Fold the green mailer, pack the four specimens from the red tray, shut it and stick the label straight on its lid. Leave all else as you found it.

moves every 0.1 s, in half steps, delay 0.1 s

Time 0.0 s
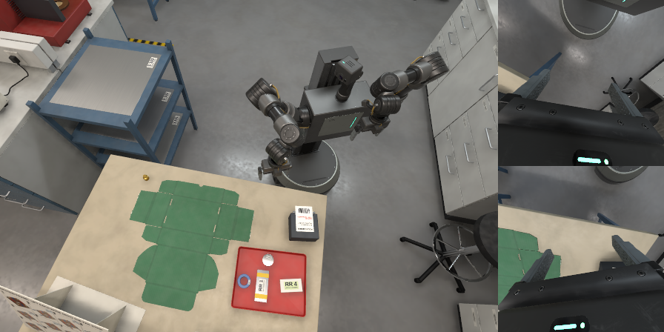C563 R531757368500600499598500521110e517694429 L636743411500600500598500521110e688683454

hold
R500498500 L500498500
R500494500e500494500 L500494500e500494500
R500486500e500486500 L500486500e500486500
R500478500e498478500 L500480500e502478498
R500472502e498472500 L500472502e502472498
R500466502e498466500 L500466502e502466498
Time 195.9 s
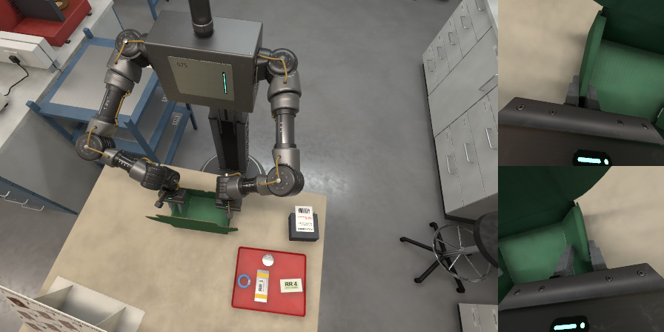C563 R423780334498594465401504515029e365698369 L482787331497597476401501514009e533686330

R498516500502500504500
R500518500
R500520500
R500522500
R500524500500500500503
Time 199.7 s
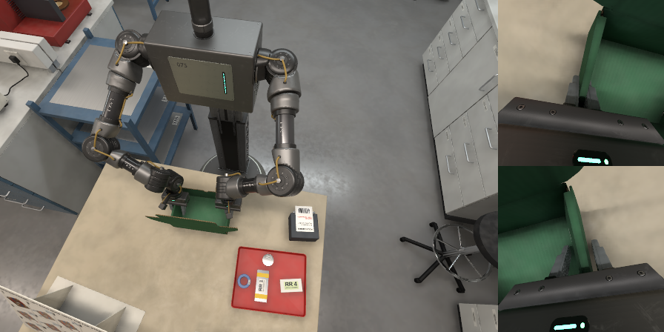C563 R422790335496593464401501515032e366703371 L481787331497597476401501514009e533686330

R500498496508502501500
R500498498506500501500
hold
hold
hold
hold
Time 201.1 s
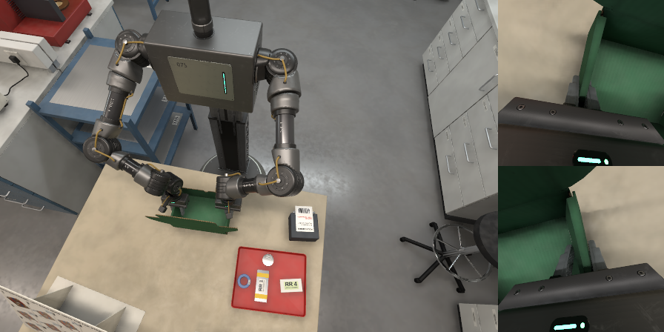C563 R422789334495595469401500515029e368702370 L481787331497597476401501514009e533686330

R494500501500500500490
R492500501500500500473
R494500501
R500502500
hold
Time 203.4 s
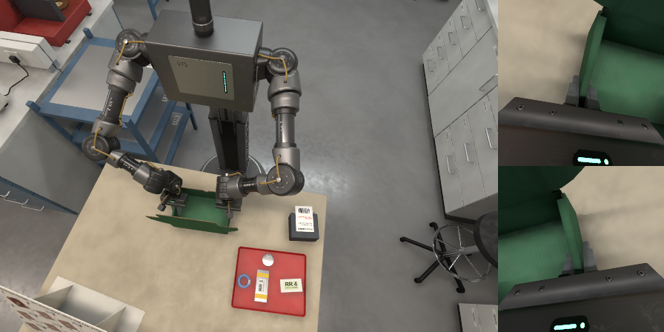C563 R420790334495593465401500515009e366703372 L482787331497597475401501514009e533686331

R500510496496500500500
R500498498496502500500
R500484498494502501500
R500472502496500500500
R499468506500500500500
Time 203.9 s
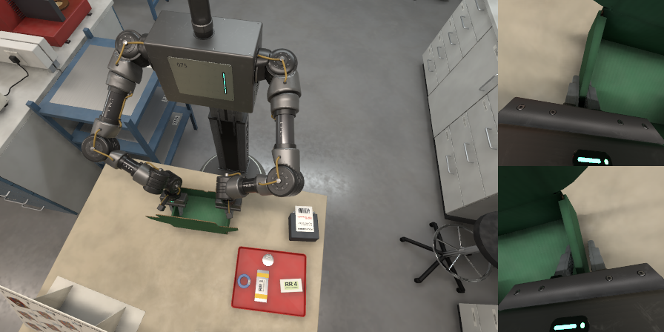C563 R420789334495594466401500515026e366703371 L482787331497597475401501514009e533686330

R498478504
hold
hold
hold
R500502500500500500504 L498506500500500500540
L498506500500500500540
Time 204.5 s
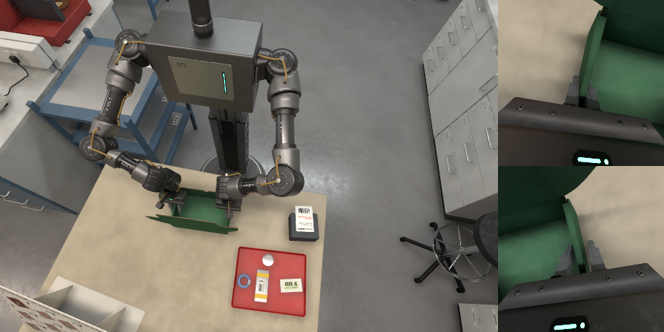C563 R420785335495594466401500515026e365701370 L482787331497597475401501514009e533686331

L498506500500500500540
L500504500500500500540
L500500500500500500534
hold
hold
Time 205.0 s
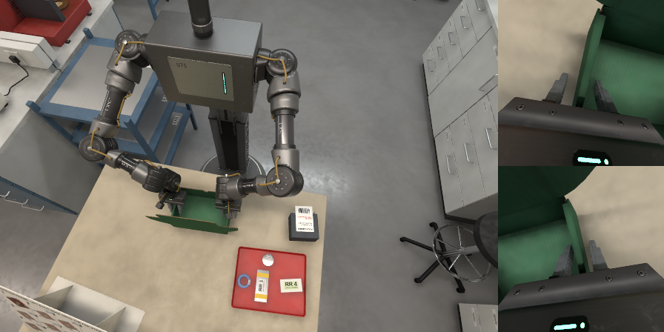C563 R420785335495594466401500515030e365701370 L481788331497597476401501514054e533687331

hold
R500494502 L500494502
R504464514502500500500e500476484 L503460510500502500500
R505432524504500498500e500442466 L506420519500500502500e508446481
R499418524503508492500e487418461 L514396520501494508500e524430479
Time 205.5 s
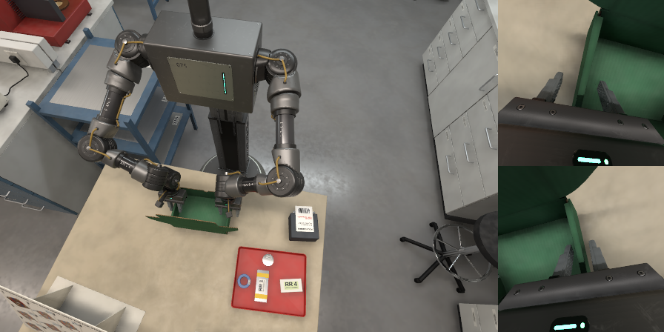C563 R421780336495594467401501515030e365699369 L482783332497597476401501515066e533685330

R490422519504516485500e470412471 L526400515501484512500e547430484
R478434515506522479500e449422494 L542418501504474516500
R469444510505524477500e433442516 L557436489506468515500
R464454506505528477500 L572456477506466513500
R468456504507528477500 L581466470506464513500
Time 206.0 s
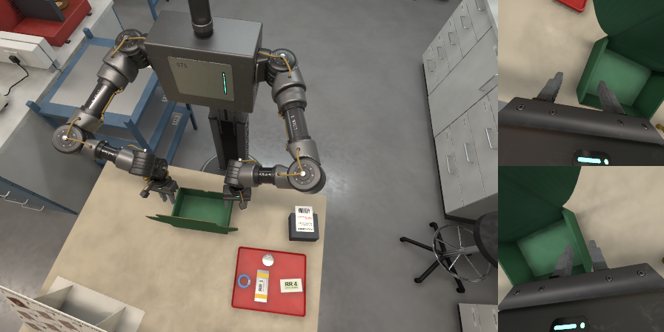C563 R416763340505595469406514530030e356681365 L491762333490597476401489496066e547670327

R468460504510528479500 L585474468506464513500
R468462502510528481500 L586476464506464513500
R468466500508530481500 L578478463505464511500
R466468498508530481500 L570478458507462511500
R463470494508528481500 L563478452507462509500
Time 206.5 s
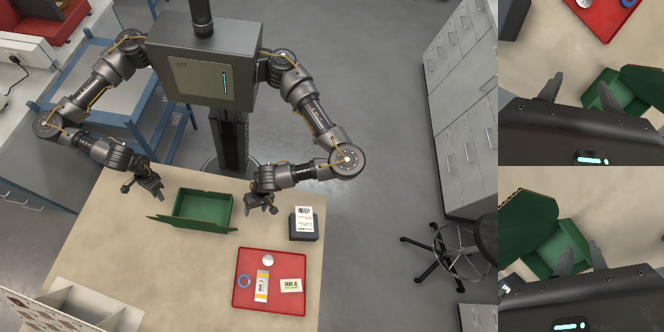C563 R408754340514595474420527554030e342675374 L512755324487596477409479465066e575664336

R463472492508528479500 L560480449507462507500e550476528
R463474492510528479500 L556482443507462507500
R467474492510528481500 L549484438509462507500
R473472489510528481500 L546486432509462507500
R477472489510530483500 L546488432509462507500
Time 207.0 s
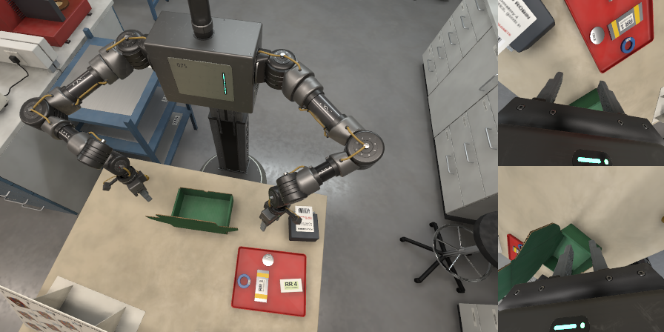C563 R399747339524594476441534574030e331672384 L526750310487597480427477436066e587660343

R476472487513530486500 L542490429507462507500
R476474485517530488500 L540490425507462507500
R478476480517528488500 L538490425507462505500
R480476480517528488500e496480500 L536488427508462503500
R481478478517530488500e500480496 L534490426508462501500
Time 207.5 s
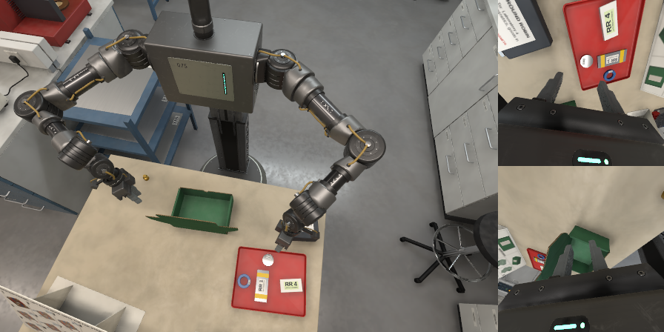C563 R394740334530593481466529590030e328668387 L536748292488598483453479414066e587658343

R481476474517530488500 L533490424508462499500
R481478472517530488500 L533492422506462499500
R481478472517528488500 L531492420506462499500
R483478472517528488500 L529494418508462499500
R485480472515526490500 L523496421508464497500
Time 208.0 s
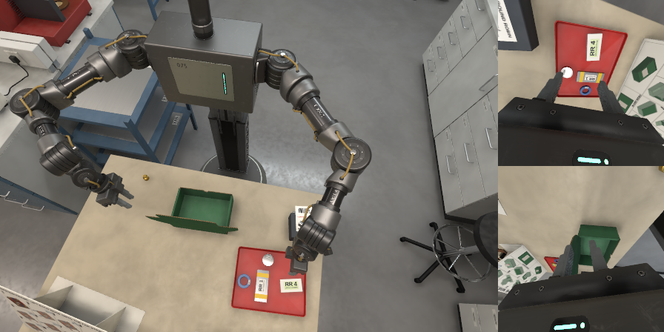C563 R389734328536592486493517598030e328664386 L545746273492599486484485402066e576658336

R487484473513522490500 L518500431506470497500
R489488479509518493500 L514502446504476498500e383514465
R495492489505512495500 L508500467e415510480
L502496486e461504493
R502500504500500500500 Le494502499
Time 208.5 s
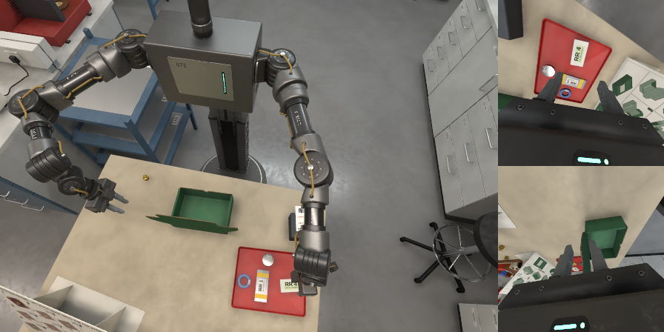C563 R386731323540591489510508599030e330662384 L548745259495599490504490401066e549661327

hold
hold
hold
R498500498 L498502498
hold
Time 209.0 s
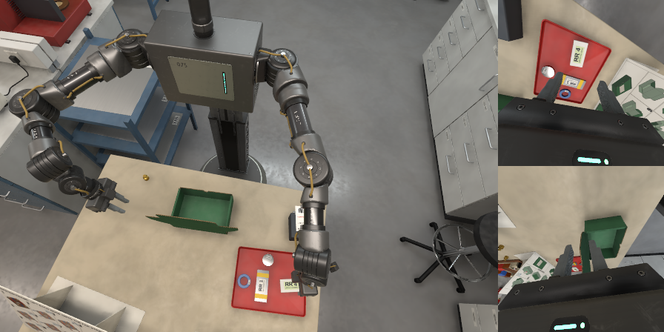C563 R387731323539591488509509599030e330663384 L549745259496599489504489401066e550661327

hold
L500500500
hold
hold
hold
R500504500 L500502500
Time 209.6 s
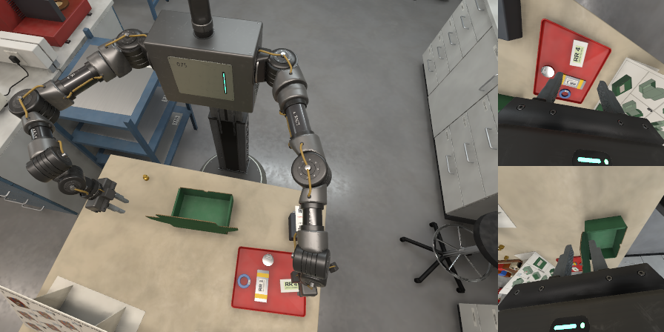C563 R387731323539591488509509599030e330662384 L548746259496599489504489401066e549661327

R500512502e500514500 L500512500e502512500
R500526502e500528500 L500526500e502526500
R500540500e500542500 L502542500e502540500
R500550498e500548500 L500552500e498548500
R500554500e500548500 L500552500e494550501
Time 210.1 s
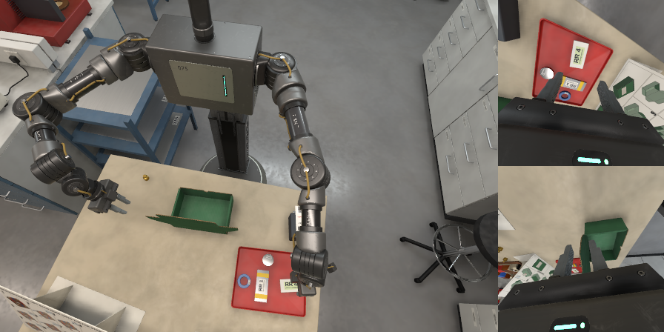C563 R387736323539591488509509599030e330667384 L548750259496599489504489401066e549666327

R500546500e500542500 L500544500e496544500
R500538500e500538500 L500536500e500538500
R500536500e500538500 L500538500e500538500
R500538502e498538500 L500538500e500538500
R500540500e500540500 L498540500e500540500
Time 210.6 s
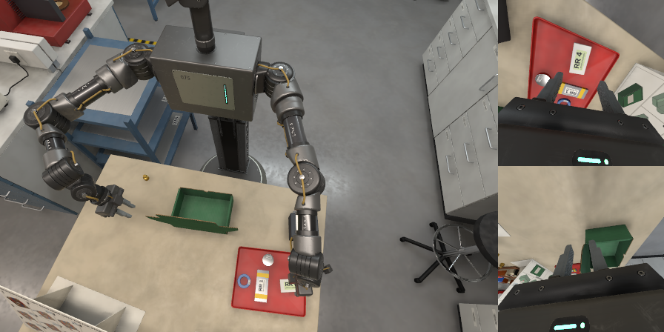C563 R387747323539591488509509599030e330678384 L548762259496599489504489401066e548677326

R500542500e500542500 L500542500e500542500
R500542500e500542500 L500542500e500542500
R500542500e500542500 L500542500e500542500
R500540500e500542500 L500540500e500542500
R500542502e500544500 L500542502500498500500e500544500
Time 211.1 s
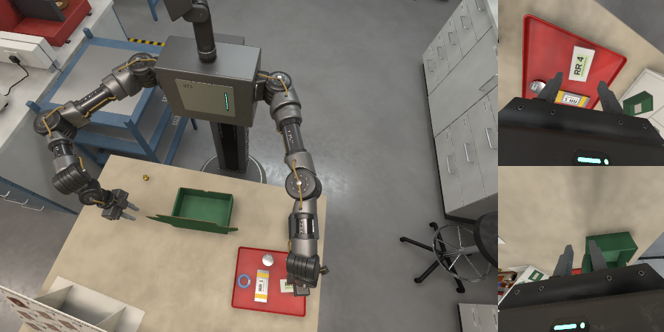C563 R387758323539591488509509599030e330688384 L548773259496599489504489401066e548687326

R500538502e500540500 L500538500e502540500
R500530500e498536500 L500530500e506534499
R500514500 L500514500
R500504500
hold
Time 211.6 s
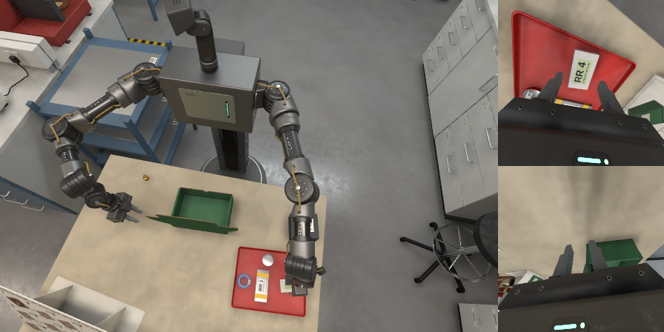C563 R387766323539591489509508599030e330698384 L548781259496599489505490401066e549696327

R500502502
hold
hold
L502518498504500498495
L504530496505500495500
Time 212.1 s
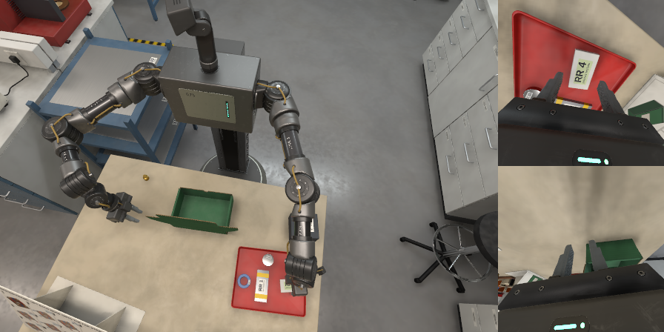C563 R387766323539591488509509599030e330697384 L548781259496599489505489401066e549696327

L499534492
L499532492504500496500
L500532496
L500528498
L502522498
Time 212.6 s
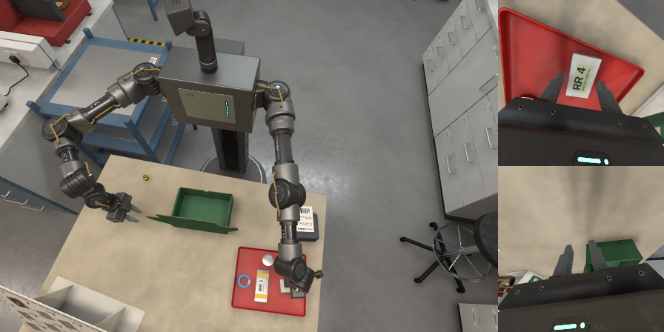C563 R386766323539591488509509599030e330697384 L548788258499600493504493400061e537705326

L500516498
L498510498
hold
L500504500
hold
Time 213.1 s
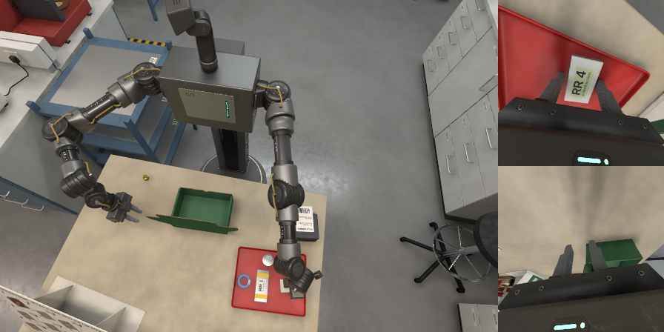C563 R387766323539591488509509599030e330697384 L548791257499600493505493400061e537708327

hold
L500504500500500500495
hold
hold
L500504500500500500495
L500504500500500500495
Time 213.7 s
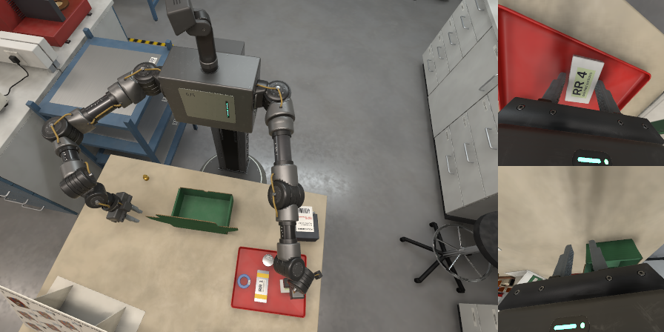C563 R387766323539591488509509599030e330697384 L548791257499600493505494400054e536708327

L500504500500500500495
L500502498500500500495
hold
L500504500498500500495
hold
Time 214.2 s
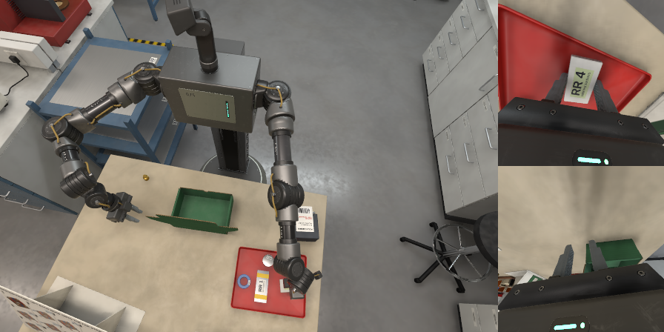C563 R387766323539591488509509599030e330697384 L548792257499600493505493400049e536708327

hold
hold
L500502500
R500492500e500494500 L500496500e498498500
R500480500e500482500 L500484500e498484500
R500464500e500466500 L500466500e500468500
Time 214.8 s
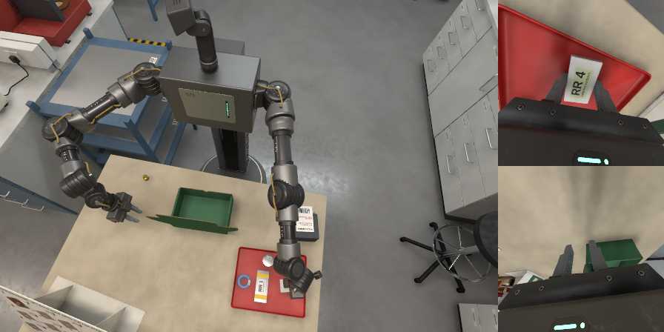C563 R387766323539591489509508599030e330697384 L548791257499600493505493400049e536708327

R500454502e500458500 L500452502e502454498
R500452502e500458500 L500450502e502452498
R500454502e500458500 L500454502e500456500
R500454500e500456500 L500454502e500454500
R500456500e500454500 L500454500e500454500
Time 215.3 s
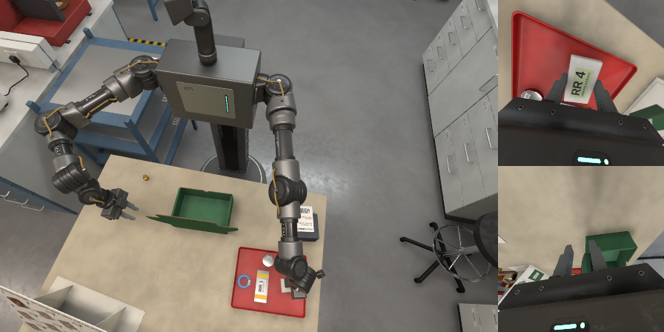C563 R387755323539591488509509599030e329688384 L548781257499600493505493400049e537698327

R500456500e500454500 L500454500e500454500
R500456502e500454500 L500454500e500456500
R500456502e500458500 L500456502e500458500
R500458500e500460500 L500458500e500458500
R500458500e500458500 L500458500e500458500
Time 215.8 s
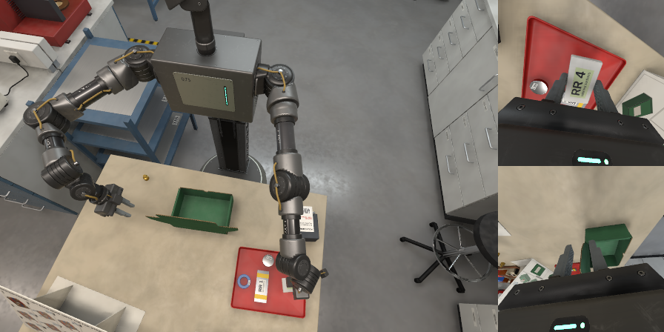C563 R387744323539591488509509599030e329676384 L548770257499600493505493400049e536687327

R500458500e500456500 L500458500e500458500
R500460500e500458500 L500458500e500460500
R500462500e500462500 L500462500e500462500
R500468500e502466500 L500468500e500466502
R500480502e502474500 L500480502e498476502
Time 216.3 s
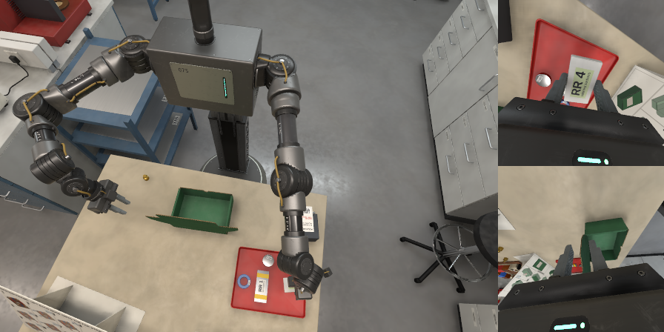C563 R387733323539591488509509599030e329666384 L548759257499600493505493400049e536676327

hold
R500498500
hold
L500496498
hold
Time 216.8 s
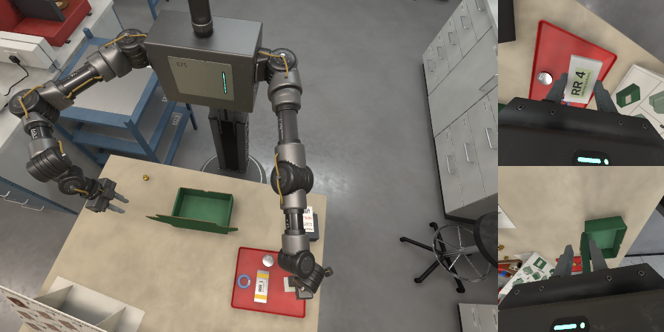C563 R387731323539591489509509599030e330663384 L548757257499600493505493400049e536674327

hold
Le508492497
Le514482496
Le518478496
L501502512e536462498
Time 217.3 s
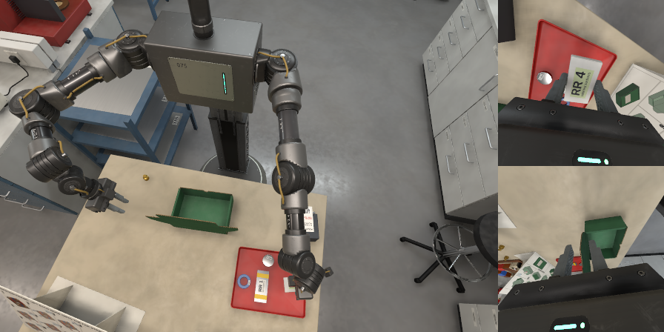C563 R387731323539591489509508599030e330663384 L548757257499600493505493400049e538672327

L494504535498502502500e575448501
L486496550496504502500e602446510
L482490556496504500500e607462520
L480492569494506501500e612478529
L474496586492506501500
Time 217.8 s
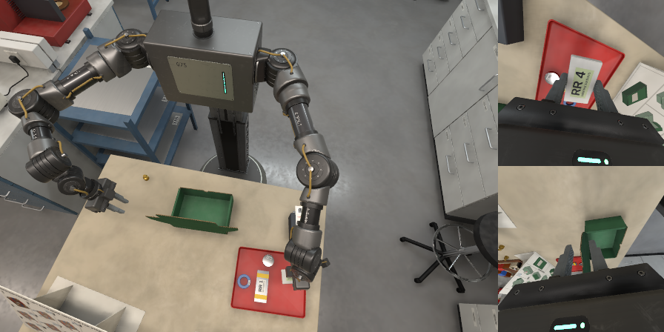C563 R387731323539591489509509599030e330662384 L546757265499600491503491400049e556662328

L465492595490506503500
L457496600492508503500
R500500502 L456498602494508503500
L455504600498506500500
L453506598500506500500
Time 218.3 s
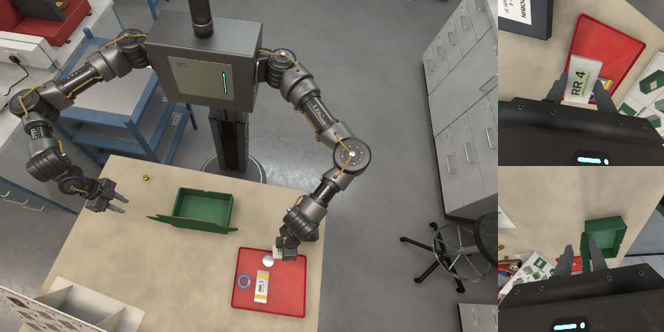C563 R387731323539591488509509599030e330663384 L538756288497598483497483402049e578659338

L451506598502506500500e502500502
L447506597502506500500
L441506594502506500500
L430508587502506500500
L421510578504506500500
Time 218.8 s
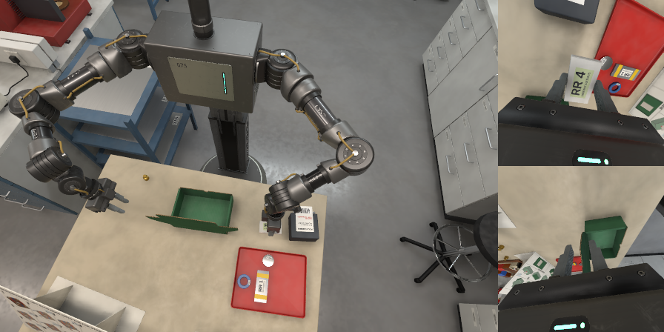C563 R387731323539591489509508599030e330663384 L525757312497598482493482402049e579660338

L411510565504506500500
L404510556504504500500e396502458
L399510548504504498500
L396510542504504498500
L396508538506504499500
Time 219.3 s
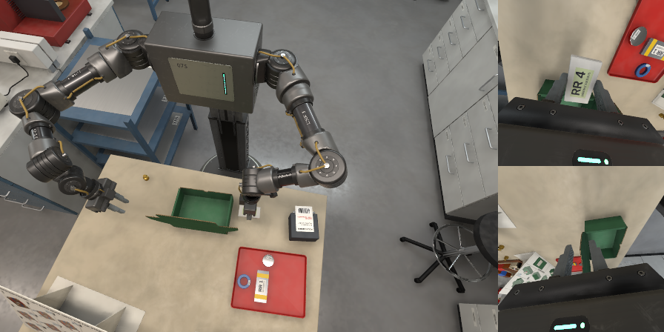C563 R387731323539591489509508599030e330663384 L503760327497599485488485402049e558663329

L399508534504504500500
L399508532504504500500
L397506528504504500500e387508499
L394508525504502500500e390508505
L396510522504500500500e396512510
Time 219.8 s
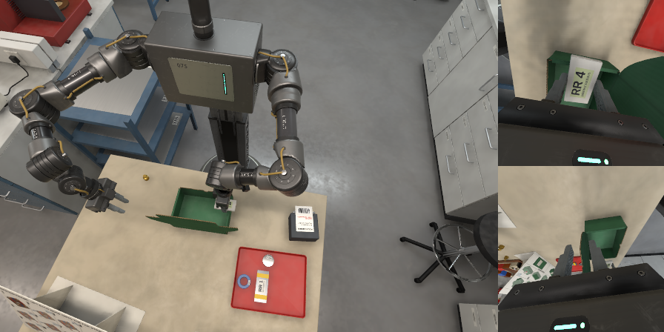C563 R387731323539591489509509599030e330663384 L477762336497599489485489402049e530667325

L396514522e399518516
L398514520504500502500e402516522
L404528519504500502500
L416546518
L437566513502500500500
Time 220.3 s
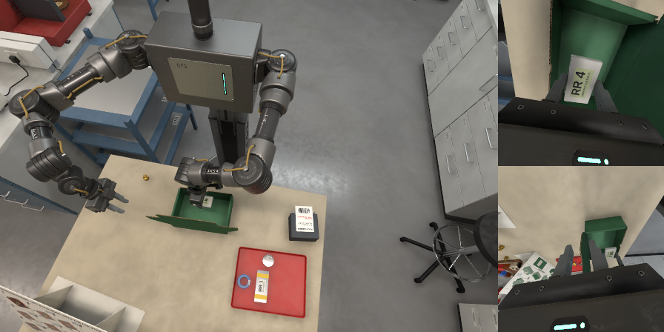C563 R386731323539591488509509599030e330663384 L451766340498600493485493401049e505671330

L462582506
L486584500
L500576498
L504556498
L502538500
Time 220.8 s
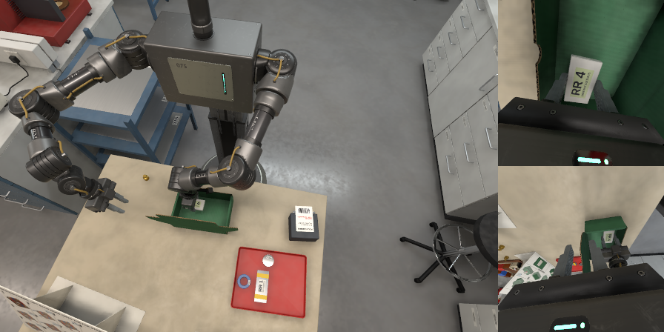C563 R386731323539591488509509599030e330663384 L441784342498600494485494401049e495685337

L500526500
L500520502
L500512502
L502504500
hold
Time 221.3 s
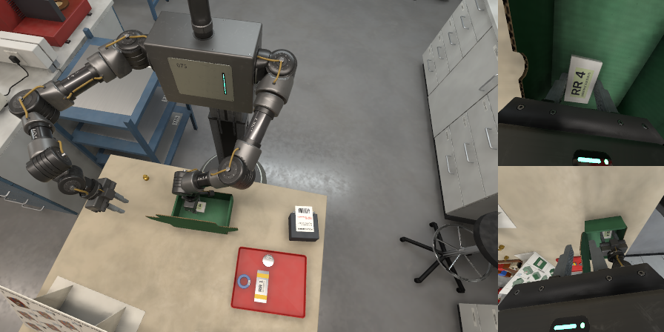C563 R386731323539591488509509599030e330663384 L441791342498600494485494401049e494689339

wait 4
L500498500
hold
L502498502
hold
hold
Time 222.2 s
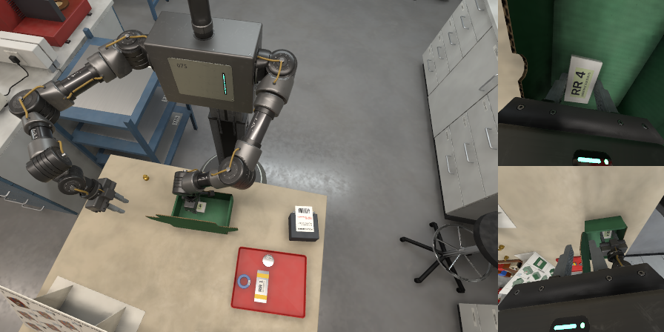C563 R387731323539591488509509599030e330663384 L442791342498600494485494401049e494689339

hold
L500500500500500500514
L500500500500500500512
hold
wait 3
L502456500
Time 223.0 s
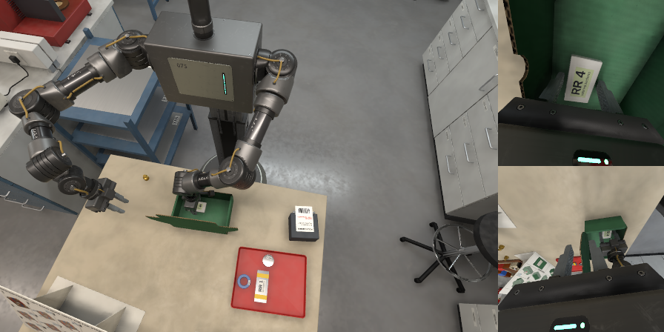C563 R387731323539591488509509599030e330663384 L442791342498600494485494401061e495689339

L504414500498502500500
L514392498496508498500
L526400499494516497500
L548420494491526495500
L567444488489532495500e541434471
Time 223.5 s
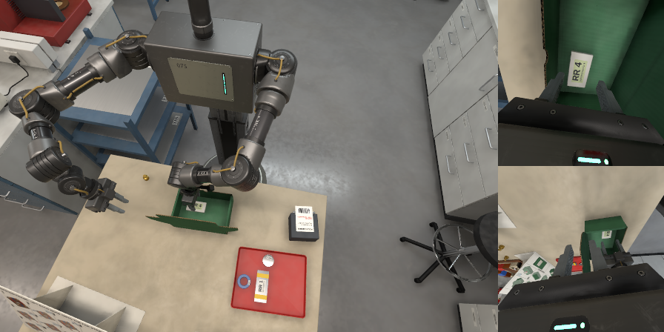C563 R387731323539591488509509599030e330663384 L444773342498600491480491403061e498678333

L581464486489534495500e547434472
L587478486491536493500e552448478
L589488486493538493500e564468480
L589490486493538495500e575480483
L591494485491536495500e585494484
